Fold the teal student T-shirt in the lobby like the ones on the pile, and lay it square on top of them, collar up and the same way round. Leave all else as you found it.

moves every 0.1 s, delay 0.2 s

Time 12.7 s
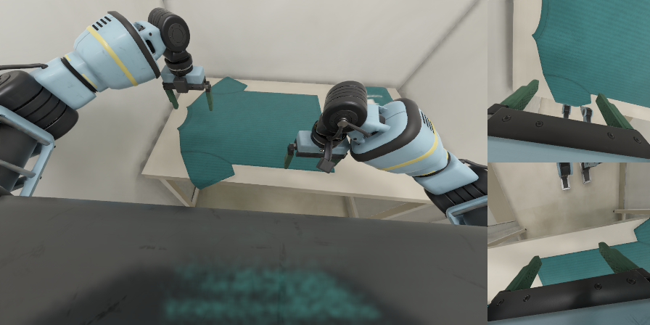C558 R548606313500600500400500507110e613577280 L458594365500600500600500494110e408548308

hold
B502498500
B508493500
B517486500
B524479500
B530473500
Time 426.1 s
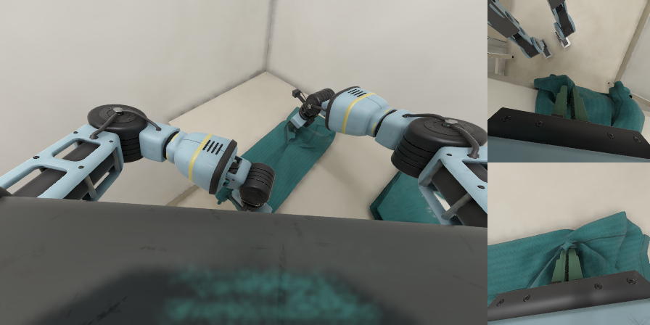C558 R556638388484590541571482568003e591562298 L504637284490599490430500572003e437565310

hold
hold
L500500500
hold
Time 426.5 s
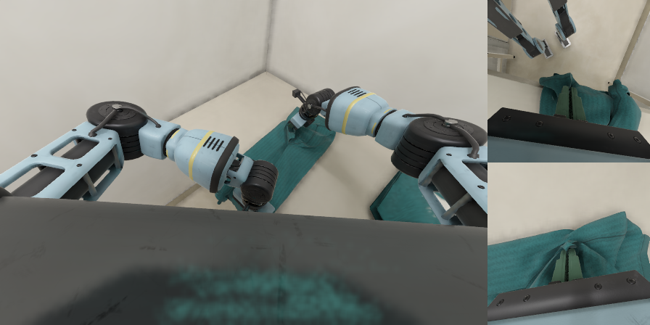C558 R556638388484590541571482568003e591562298 L504635284490599490430500572003e438564310

hold
R503495498501500499500 L501499499
R505490496 L502497498501500500500
R507487494502500498500 L503496497
R507488492502500498500 L503497497501500501500
R509486492502500498500 L503497497501500501500
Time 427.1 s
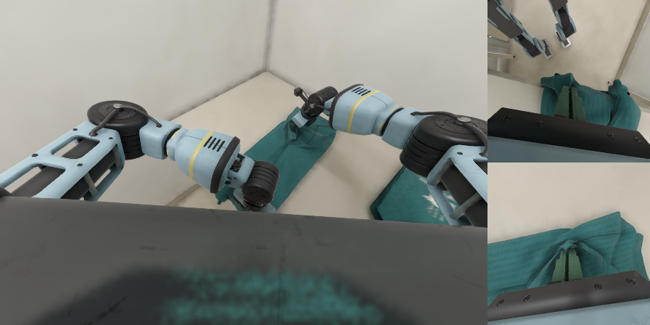C558 R558634386486589542570479568003e595559297 L505634283490599491430500572003e439563310

R509485492502500497500 L503496497501500501500
R510485491503500497500 L504496496501500501500
R511485489503500497500 L504496496501500501500
R512485489503500497500 L505496496501500501500
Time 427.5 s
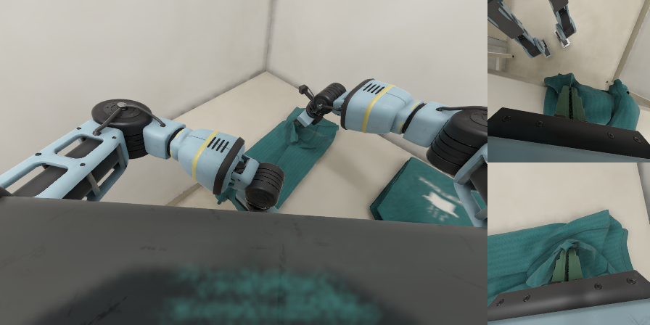C558 R562628383489588546569473567003e603554294 L507632281488599492430497572003e442563310

R513486488502500497500e517485490 L505496495502500502500
R514486486501500497500 L505497495
R515485485499501496500 L505497495501500501500
R517487482498502496500 L506498494500500500500
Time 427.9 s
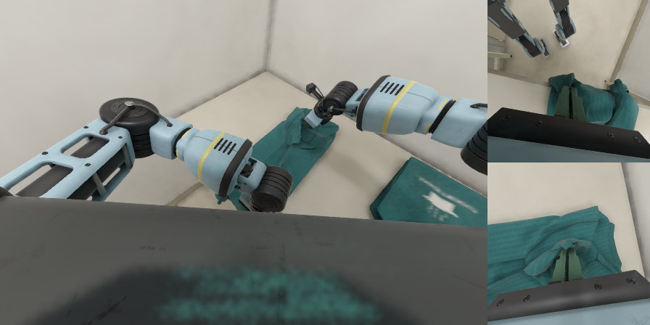C558 R568621378493587549568468566003e611548290 L509631280486599495431494572003e446562310

R519485482498502496500 L507497493499500499500
R520486481498501496500 L507498492498500498500
R520487481498501496500 L507498492498500498500
R521488480498502495500 L507498493498500498500
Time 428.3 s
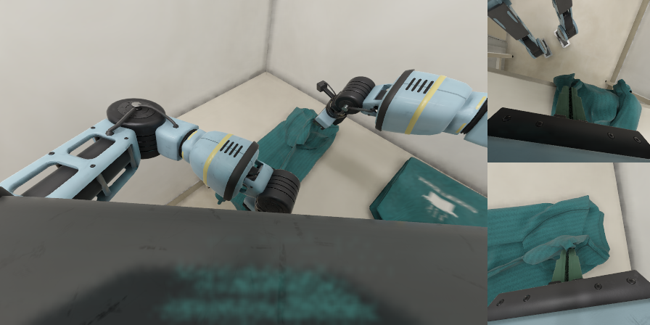C558 R576615369500588547567465565003e619543284 L512630277487599493430496572003e449562310

R522490479497502495500 L508498493
R522493479497501496500 L508499492498500499500
R522496479497501496500 L508500492498500498500
R521499478497502497500e513494484 L507501492
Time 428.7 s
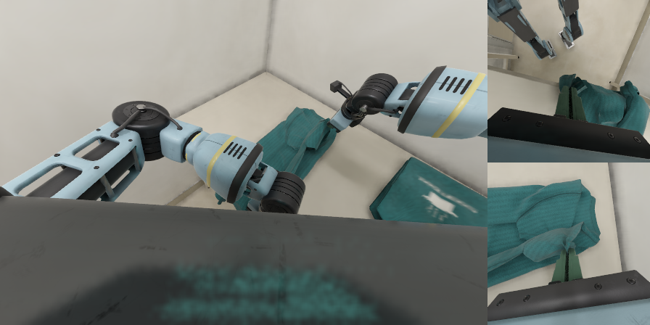C558 R585610360507590544566463565003e626540277 L515629273489599491430499572003e451564309

R520502478496502499500 L506501492499500499500
R522506477495501499500 L507503492498500499500
R523508477495501499500 L508504493498500498500
R522508478495502500500 L507504493
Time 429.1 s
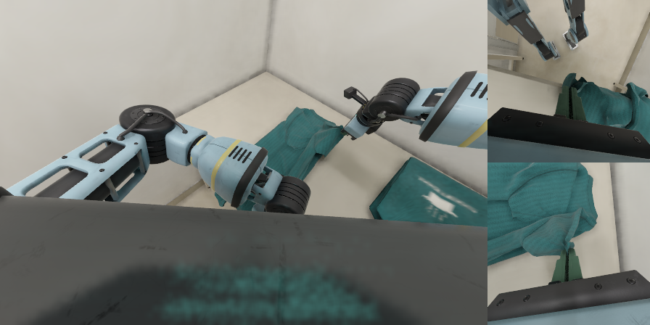C558 R595611350511592539567465565003e632539269 L518630270491599488430502572003e454565308

R521509479495502500500 L507505493499500499500
R520510480495501499500 L507506493499500499500
R520511481495501499500 L506506494499500498500
R518511482495501500500 L505505495499500498500
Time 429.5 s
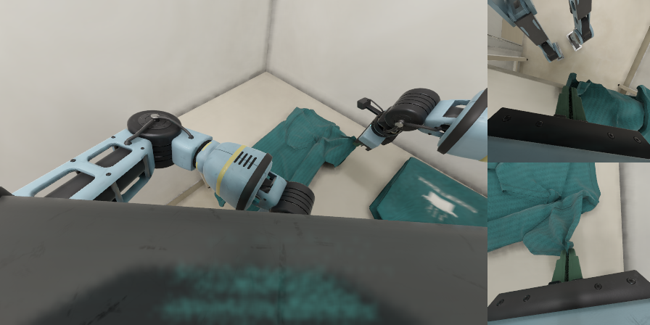C558 R604615341512594532568469566003e637540262 L521632267493599487431505572003e456568307

R516511483495501500500 L504506495
R514511484494501501500 L504506495499500499500
R514513485494501501500 L504505496
R513514487495501501500 L503505497499500499500
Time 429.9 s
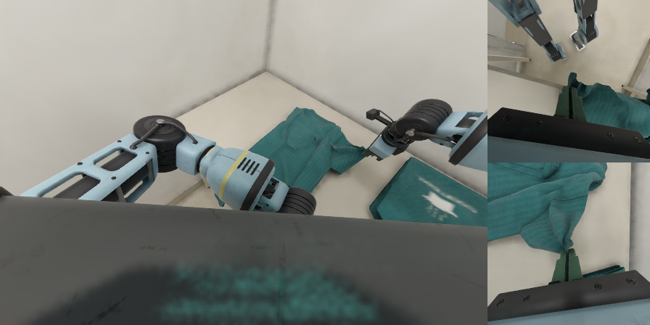C558 R612620333512596524569475568003e640541256 L523635265495599485431507572003e457570306

R512515488495501502500 L503506497
R511515488495500502500 L503506497499500499500
R511514489495500501500e501500498 L503505497
R509513491495501501500 L502505498
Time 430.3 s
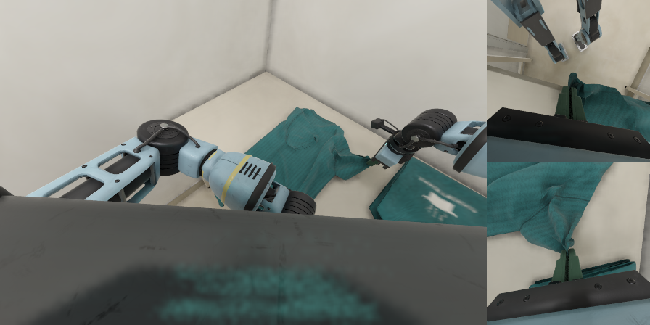C558 R617627328510598516570482569003e641543254 L525637263496599484431509572003e458572305

R508513493496501501500 L502505498499500500500
R507513493496500501500 L502505498499500499500
R506511494497500501500 L502504498
R504507496
